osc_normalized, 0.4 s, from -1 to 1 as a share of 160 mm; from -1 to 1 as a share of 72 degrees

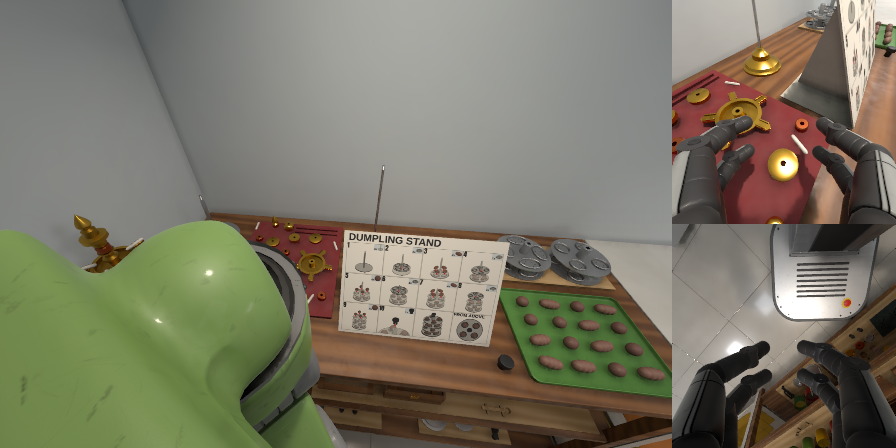R 191 -176 705, 0 0 -100, 0 100 0, 29, tips 18 -23 147, 18 23 146, -18 23 146, -18 -23 147. L 292 503 901, 79 -21 -57, -26 -97 0, 70, tips 18 43 146, 18 -43 146, -18 -43 147, -18 43 146. Base. Head 50 42. Camera 84 65 1547, 48 57 -67, 77 -64 0

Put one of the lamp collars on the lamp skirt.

[0.000, 0.000, 0.000, 0.000, 0.000, 0.000, 0.53, 0.000, 0.000, 0.000, 0.000, 0.000, 0.000, 0.000, 0.000, 0.000, 0.000, 0.000, 0.000, 0.006, -0.005, -0.125, 0.000, 0.000, 0.000, 0.08, 0.000, -0.048, -0.003, 0.000, 0.072, -0.006, 0.000, 0.067, -0.003, 0.000, -0.071, -0.006, 0.000, 0.000, 0.000, 0.000, 0.000]
